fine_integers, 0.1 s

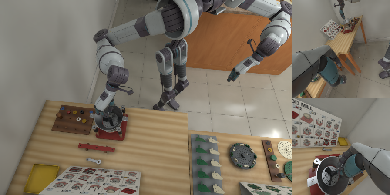R 113 -736 224, 0 0 -100, 1 -100 0, 4, tips 22 46 154, 33 71 155, 9 71 155. L 414 23 225, -2 -2 -100, 2 100 -2, 23, tips 21 -28 153, 22 -88 154, 9 -54 93. Base. Camera 552 -855 1113, -36 34 -87, 64 77 3
11298,-73595,22368,31398,99,61,449,2163,4574,15366,3339,7065,15515,903,7061,15467,41415,2335,22546,-320,-31176,280,2311,2146,-2786,15302,2215,-8846,15424,860,-5428,9291,0,0,0

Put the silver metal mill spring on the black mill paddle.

11299,-73595,21868,31397,96,76,0,2175,5386,15151,3254,6647,15387,873,6618,15289,41410,2339,22548,-319,-31176,280,2325,2126,-2759,15305,2182,-8853,15418,853,-5422,9262,1,-2,1
